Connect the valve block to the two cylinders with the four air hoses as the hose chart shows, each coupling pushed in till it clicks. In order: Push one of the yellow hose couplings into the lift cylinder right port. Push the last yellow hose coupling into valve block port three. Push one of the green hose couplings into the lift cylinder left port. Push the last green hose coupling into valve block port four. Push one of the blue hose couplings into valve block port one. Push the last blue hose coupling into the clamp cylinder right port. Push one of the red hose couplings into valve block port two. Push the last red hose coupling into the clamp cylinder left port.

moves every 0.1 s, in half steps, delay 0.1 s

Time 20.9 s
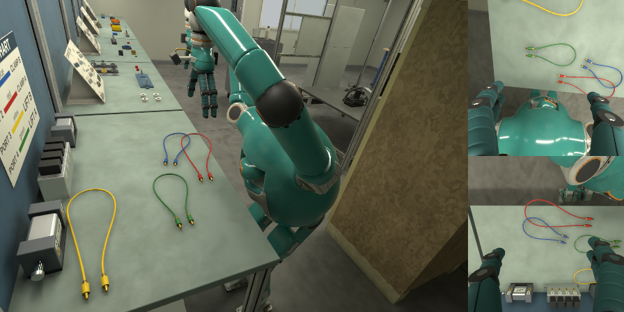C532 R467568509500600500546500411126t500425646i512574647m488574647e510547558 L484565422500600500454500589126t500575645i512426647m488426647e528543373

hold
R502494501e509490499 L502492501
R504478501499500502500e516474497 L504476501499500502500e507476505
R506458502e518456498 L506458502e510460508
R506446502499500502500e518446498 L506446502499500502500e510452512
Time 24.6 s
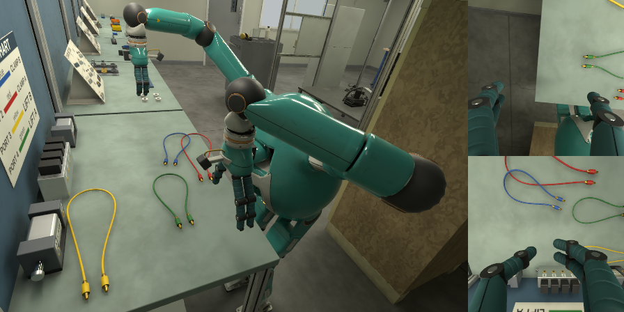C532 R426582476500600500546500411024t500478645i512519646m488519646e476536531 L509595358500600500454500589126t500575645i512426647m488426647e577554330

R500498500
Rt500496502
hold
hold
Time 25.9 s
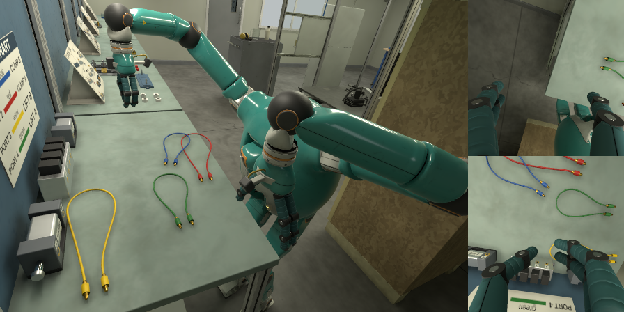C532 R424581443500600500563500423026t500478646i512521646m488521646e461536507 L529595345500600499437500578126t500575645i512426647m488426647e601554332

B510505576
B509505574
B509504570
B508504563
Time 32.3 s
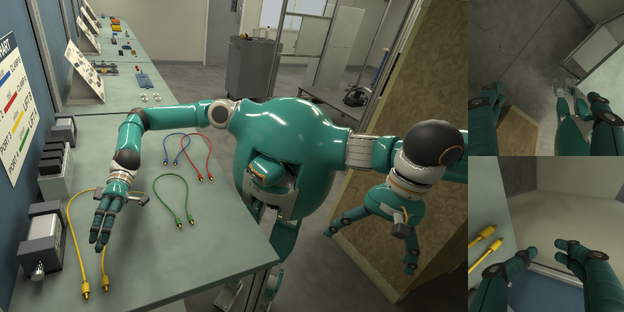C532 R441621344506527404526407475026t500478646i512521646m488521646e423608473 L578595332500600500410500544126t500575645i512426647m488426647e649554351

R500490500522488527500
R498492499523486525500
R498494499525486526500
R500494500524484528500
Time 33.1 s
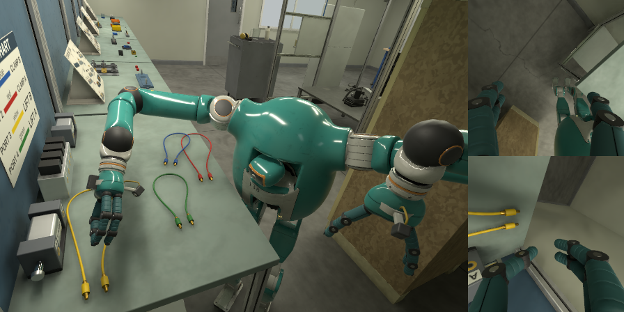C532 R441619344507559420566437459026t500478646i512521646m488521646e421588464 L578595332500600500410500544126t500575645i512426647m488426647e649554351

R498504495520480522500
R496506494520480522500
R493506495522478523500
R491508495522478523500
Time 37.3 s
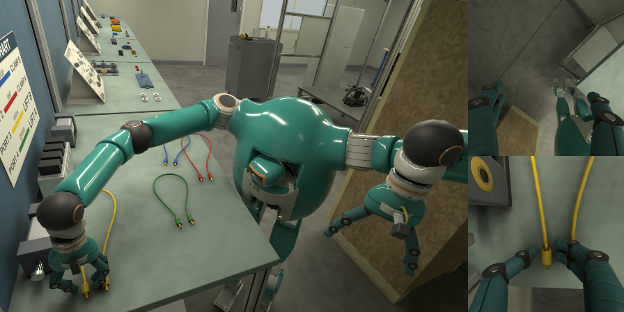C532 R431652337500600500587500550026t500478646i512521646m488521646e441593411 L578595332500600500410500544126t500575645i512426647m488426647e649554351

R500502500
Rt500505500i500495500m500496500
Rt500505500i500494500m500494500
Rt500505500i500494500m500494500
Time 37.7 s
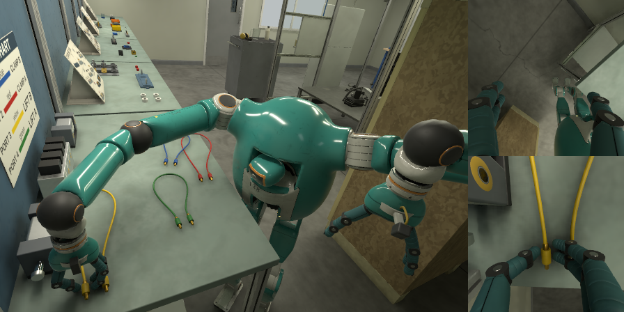C532 R431652337500600500587500550017t500483646i512517647m488517647e441593411 L578595332500600500410500544126t500575645i512426647m488426647e649554351

Rt500505500i500495500
Rt500500499i500494500m500499500
Rt500504499i500497499m500496499
Rt500513494i500491496m500489496
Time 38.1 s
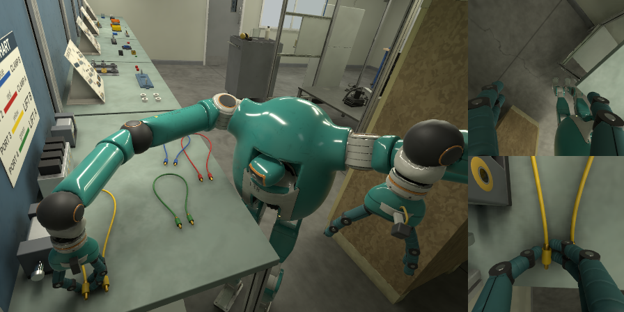C532 R431652337500600500587500550012t500485646i512512647m488515647e441593411 L578595332500600500410500544126t500575645i512426647m488426647e649554351

Rt500522490i500486493m500483493
Rt500524488i500483492m500481492
Rt500523488i500483492m500481492
hold
hold
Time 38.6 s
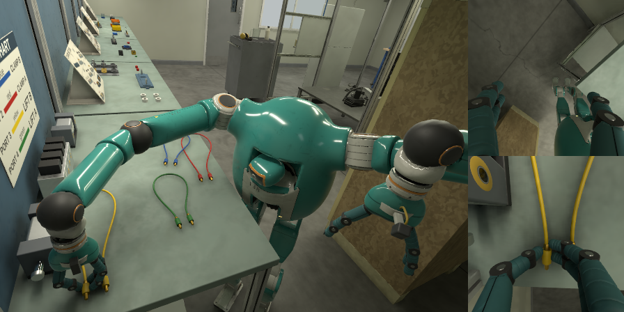C532 R431652337500600500587500550008t500488645i512512646m488514647e441593411 L578595332500600500410500544126t500575645i512426647m488426647e649554351

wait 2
R502482505
R508460513500502500500
R511430527500508500500
R508416548500514500500
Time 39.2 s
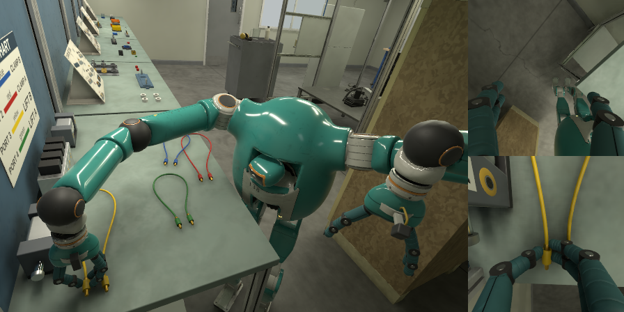C532 R431648338500600500587500549008t500488645i512512646m488514647e439592413 L578595332500600500410500544126t500575645i512426647m488426647e649554351

R494424575500522500500
R481448599500528500500e446470595
R469476616503534499500e449476611
R463494621503538499500
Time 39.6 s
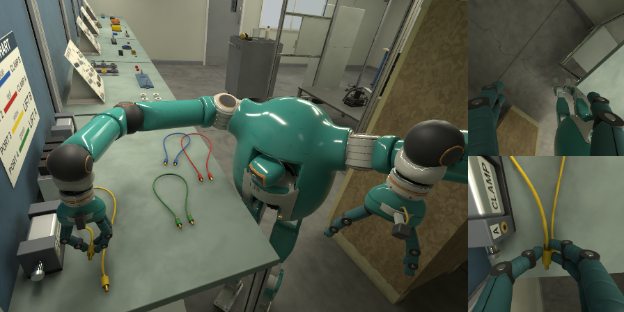C532 R430633353499600500593501536008t500488645i512512646m488514647e430585428 L578595332500600500410500544126t500575645i512426647m488426647e649554351

R461498620501540498500
R462502618501542498500
R462500616501544498500
R462500618501544498500
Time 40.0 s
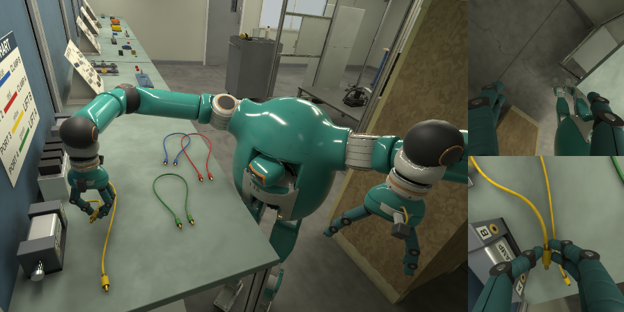C532 R422632378499600500600501507008t500488645i512512646m488514647e422581453 L578595332500600500410500544126t500575645i512426647m488426647e649554351

R462500616501544498500
R462500616503542499500
R461500620502542501500
R461500620500540500500
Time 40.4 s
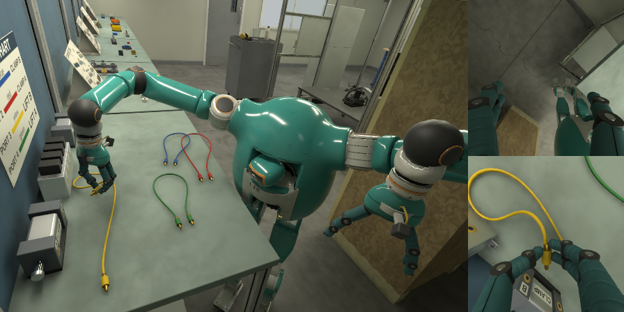C532 R413632404500600500597500475008t500488645i512512646m488514647e424572478 L578595332500600500410500544126t500575645i512426647m488426647e649554351

R461500620500538500500
R459498619501536498500
R462498616501530498500e550456561
R466498607500526500500
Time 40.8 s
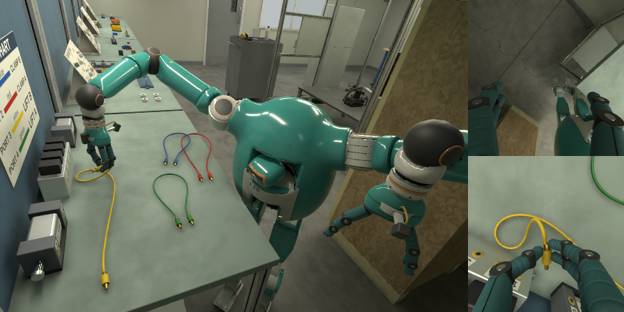C532 R405632429500600500585500448008t500488645i512512646m488514647e434559496 L578595332500600500410500544126t500575645i512426647m488426647e649554351

R473500582502518501500
R481500557502510501500
R490500526
R497500508
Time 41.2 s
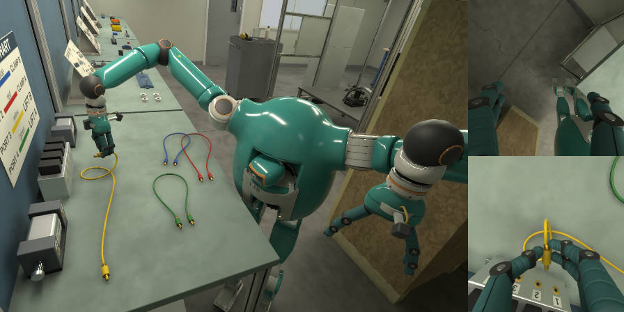C532 R398632447500600500577500437008t500488645i512512646m488514647e442553505 L578595332500600500410500544126t500575645i512426647m488426647e649554351

hold
R500500500
hold
B498498500
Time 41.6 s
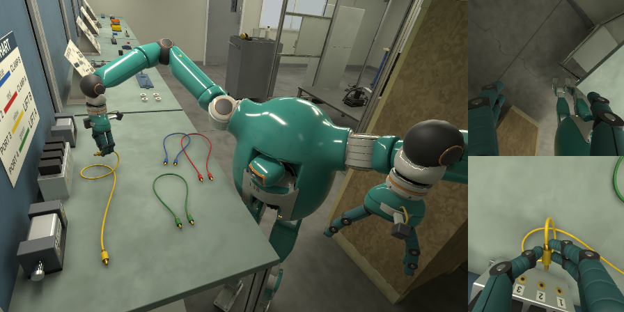C532 R398632448500600500577500436008t500488645i512512646m488514647e442553505 L578595332500600500410500544126t500575645i512426647m488426647e649554351

R500500500500502500500 B494492500
B489486500
B483480501
B479474501
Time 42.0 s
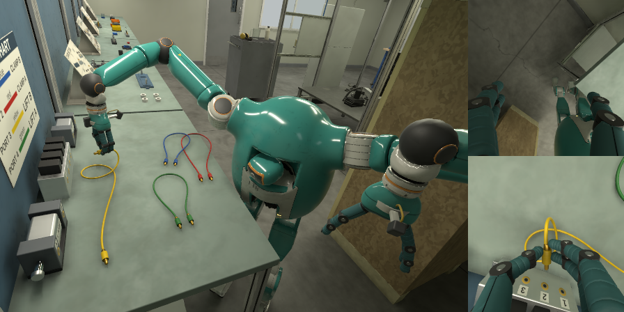C532 R397632451500600501577500436008t500488645i512512646m488514647e441553508 L577595335500600500410500544126t500575645i512426647m488426647e647554354

B476470501
B474467500
B472465500
B472465501
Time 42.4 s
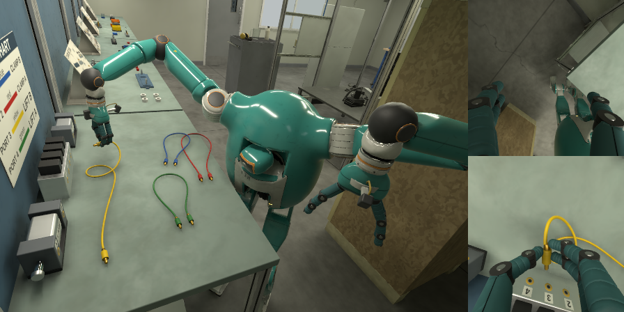C532 R390632466500600500577500436008t500488645i512512646m488514647e434553523 L570595350500600500410500544126t500575645i512426647m488426647e641554369

B472465501
B474468501
B476471501
B479475501
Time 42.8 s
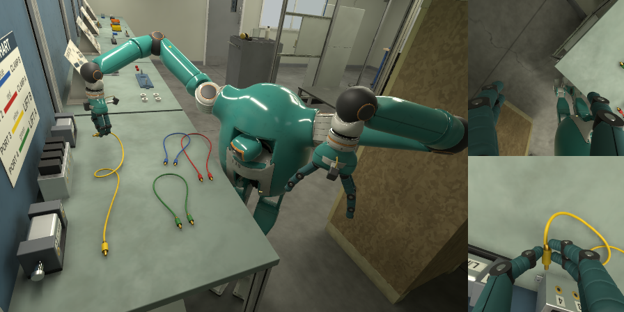C532 R382632481500600500577500436008t500488645i512512646m488514647e426553540 L563595366500600500410500544126t500575645i512426647m488426647e633554386

B484480500
B489485500
B494492500
hold
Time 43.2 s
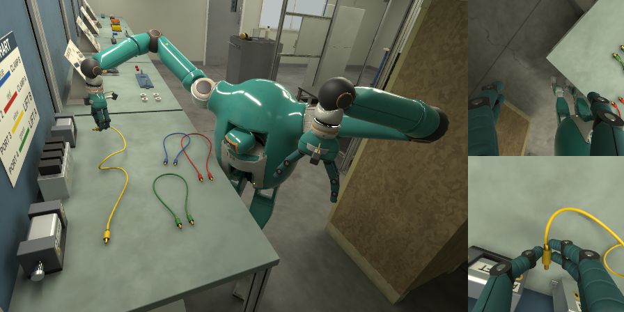C532 R376632494500600500577500436008t500488645i512512646m488514647e420553550 L557595379500600499410501543126t500575645i512426647m488426647e628554397

hold
hold
hold
hold
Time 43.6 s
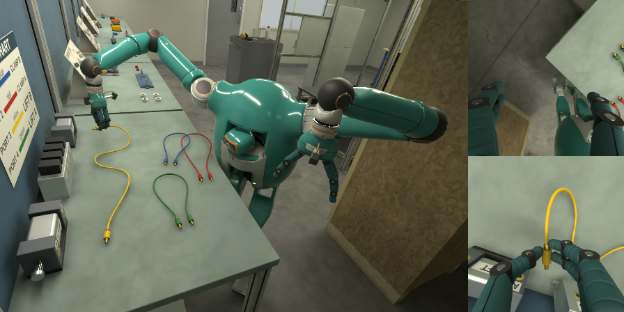C532 R376632493500600500577500436008t500488645i512512646m488514647e420553551 L557595378500600500410500543126t500575645i512426647m488426647e628554397

hold
hold
hold
R490502516500504500500
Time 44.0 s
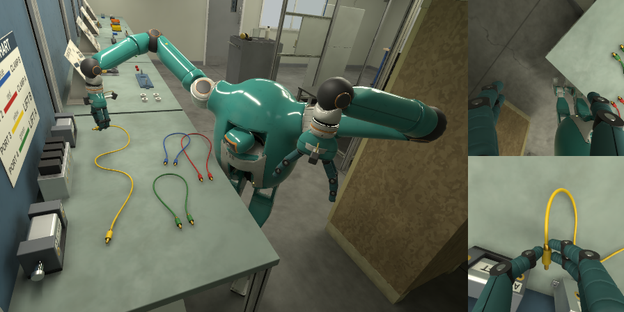C532 R376632494500600500577500436008t500488645i512512646m488514647e420553551 L557595379500600500410500543126t500575645i512426647m488426647e628554398

R480504533500508500500
R467506556500516500500
R457508572500524500500
R451510582500530500500
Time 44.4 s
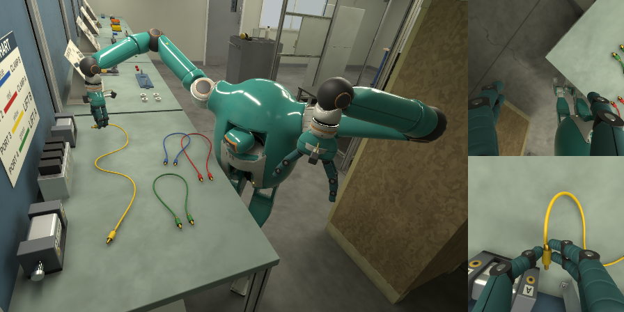C532 R372633500500600500573500432008t500488645i512512646m488514647e422552552 L557595379500600500410500543126t500575645i512426647m488426647e628554398

R448512585500534500500
R442516579500532500500
R438520567500528500500
R438524543502520501500
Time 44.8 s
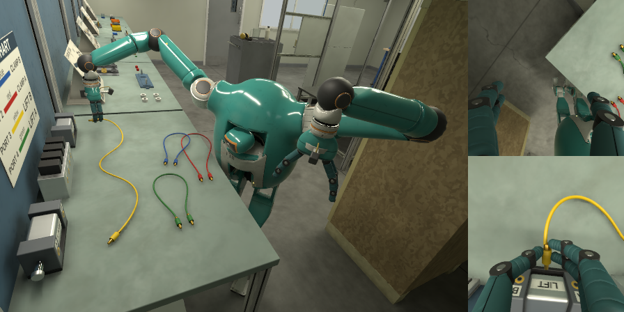C532 R360635518501600500555499417008t500488645i512512646m488514647e422552553 L557595379500600500410500543126t500575645i512426647m488426647e628554398

R444526520502510501500
R460522500
R473516492
R487508495
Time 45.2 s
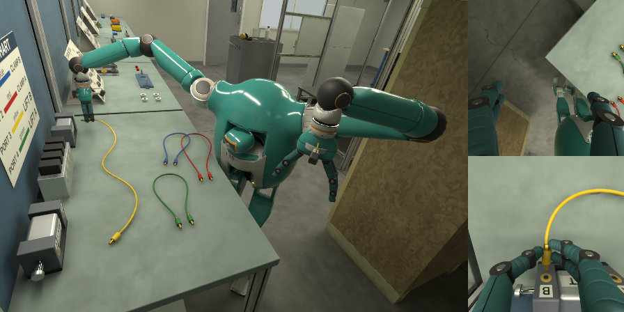C532 R349640524501600500547500412008t500488645i512512646m488513647e415558547 L557595379500600500410500543126t500575645i512426647m488426647e628554398

hold
hold
hold
hold
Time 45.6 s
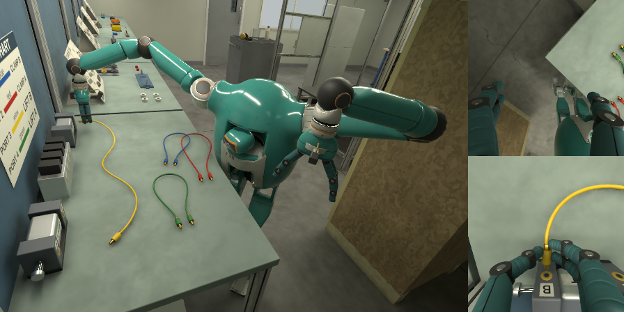C532 R347641523501600500547500412008t500488645i512512646m488514647e414559546 L557595379500600500410500543126t500575645i512426647m488426647e628554398

R491500497
R485500495
R486500493
R489500494499502502500
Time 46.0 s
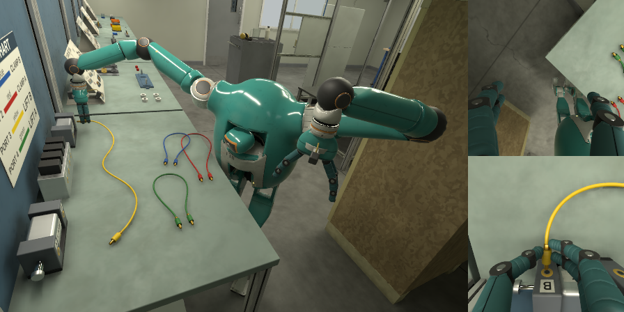C532 R345641522501600500547500412008t500488645i512512646m488513647e413561545 L557595379500600500410500543126t500575645i512426647m488426647e628554398

R491500495
R492500497500500500500
hold
R498500499
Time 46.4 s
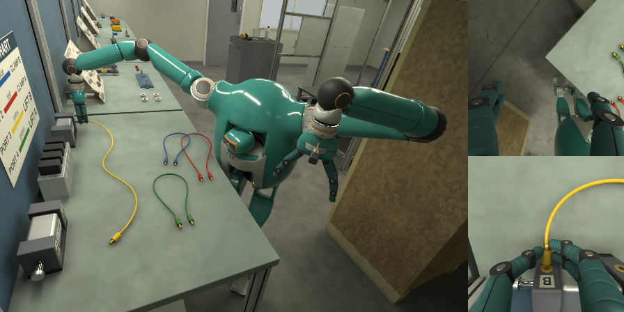C532 R343641521500600500546500411008t500488645i512512646m488514647e411562544 L557595379500600500410500543126t500575645i512426647m488426647e628554398

hold
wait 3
R497500501
hold
hold
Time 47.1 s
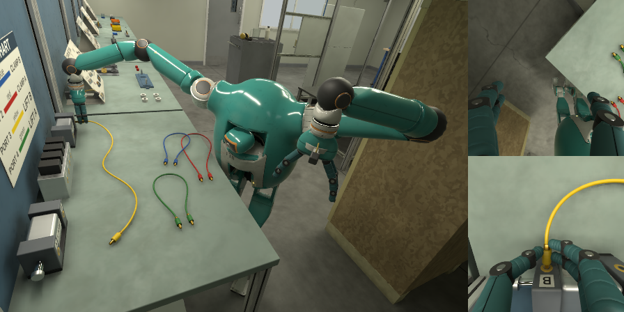C532 R343641521500600500546500411008t500488645i512512646m488514647e411562544 L557595379500600500410500543126t500575645i512426647m488426647e628554398

R494502498
R489502496
R485500495
R483500494
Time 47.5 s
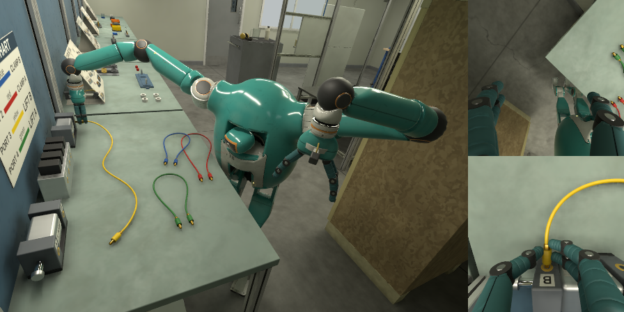C532 R342642521501600500547500411008t500488645i512512646m488514647e411563543 L557595379500600500410500543126t500575645i512426647m488426647e628554398

R483500494
R481500493
hold
R487502495
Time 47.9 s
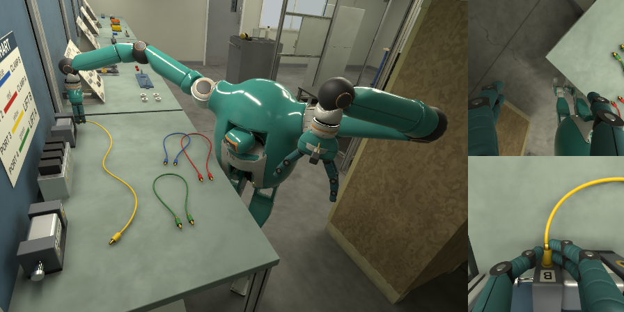C532 R341641520501600500547500412008t500488645i512512646m488514647e409565541 L557595379500600500410500543126t500575645i512426647m488426647e628554398

hold
hold
R494502498
R498502499
R501502503
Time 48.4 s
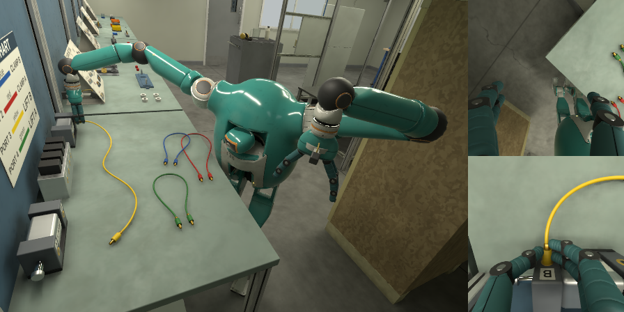C532 R340641520501600500547500412008t500488645i512512646m488514647e409565541 L557595379500600500410500543126t500575645i512426647m488426647e628554398

R503502503
R503502503
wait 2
Rt500519490i500485493m500483492
R501500503t500508496i500494497m500492496
Rt500495500i500505500m500503499
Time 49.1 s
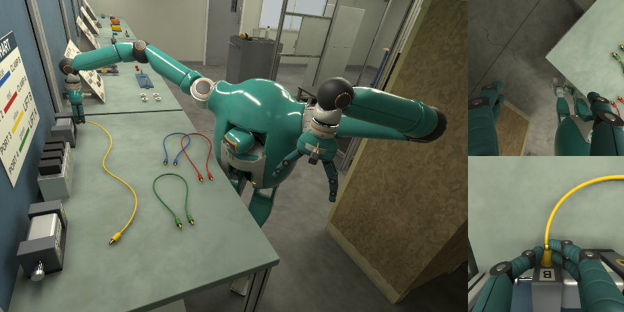C532 R341641520500600500547500411008t500488645i512512646m488514647e410564542 L557595379500600500410500543126t500575645i512426647m488426647e628554398

R501498503t500490501i500509500m500507500
R506482502t500489501i500510500m500507500
R513462494i500507500
R531454467500496500500t500497500i500503500m500502500
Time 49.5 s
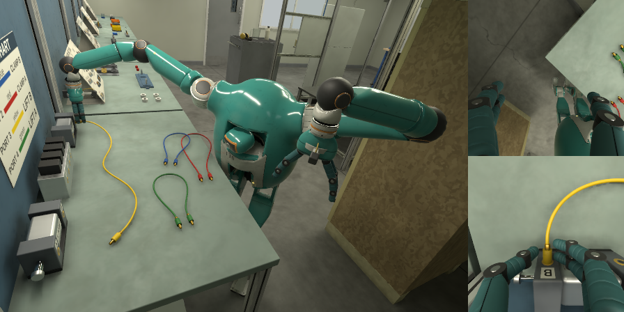C532 R342639520500600500546500411025t500479646i512520646m488520647e410563542 L557595379500600500410500543126t500575645i512426647m488426647e628554397

R550460437500494500500
R562476412500492500500t500501500i500499500
R565494398500488500500m500499500
R567504392499486497500
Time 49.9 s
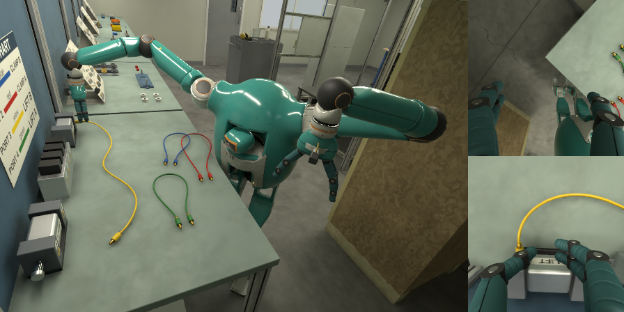C532 R353632506500600500551500414027t500477645i512521646m488522647e414558546 L557595379500600500410500543126t500575645i512426647m488426647e628554398

R566506394499486497500
R566504394500484500500
R566504394500482500500
R566504394499482497500
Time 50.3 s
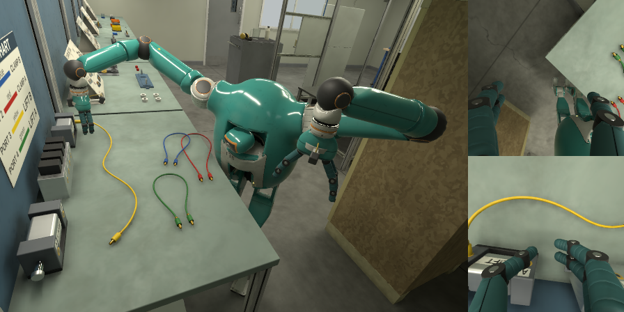C532 R367633483500600501561501420026t500478646i512521646m488521647e412560543 L557595379500600500410500543126t500575645i512426647m488426647e628554397

R564506393499482497500
R564506393498482499500
R564504393498482499500
R564504393500480500500e472538426
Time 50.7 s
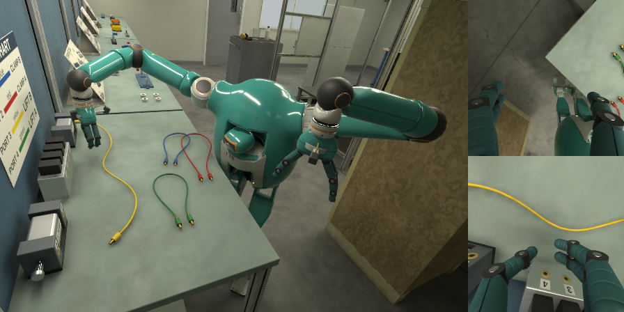C532 R380634463500600500569500428026t500478646i512521646m488521647e406567533 L557595379500600500410500543126t500575645i512426647m488426647e628554398

R567504392500480500500
R567504392500480500500
R567506392500480500500
R565506392498480499500
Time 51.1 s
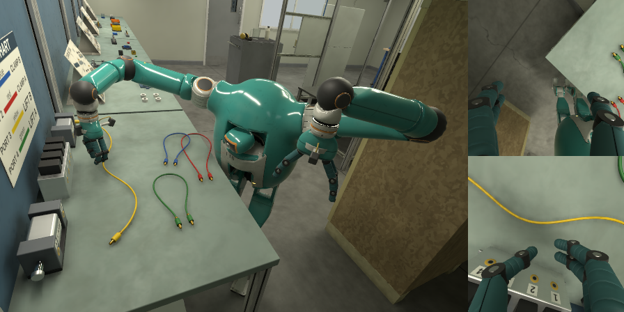C532 R396635437500600501581500441026t500478646i512521646m488521647e400575515 L557595379500600500410500543126t500575645i512426647m488426647e628554397

R564506393498482499500e505526391
R566506394500482500500e515522388
R566504394500482500500e524520392
R566504394498484499500e533518391
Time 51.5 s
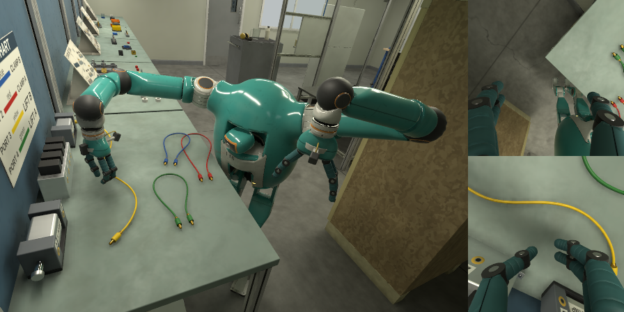C532 R411636414501600501588500452026t500478646i512521646m488521647e401582491 L557595379500600500410500543126t500575645i512426647m488426647e628554397

R567504392498484499500e544514390
R567506392500484500500e554512392
R565504398499488502500e560506398
R558504410499490502500
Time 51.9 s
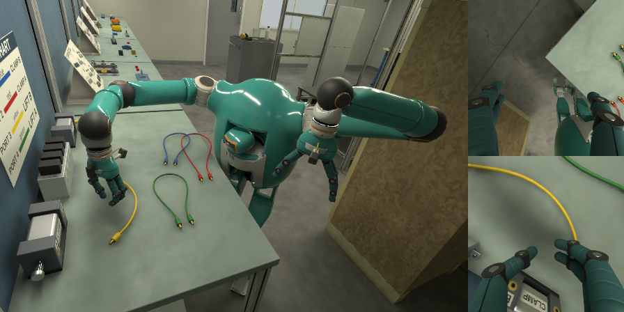C532 R425637391501600501593499463026t500478646i512521646m488521647e411585468 L557595379500600500410501543126t500575645i512426647m488426647e628553398

R549502424498492499500
R536500443498494499500
R524502462
R511500481
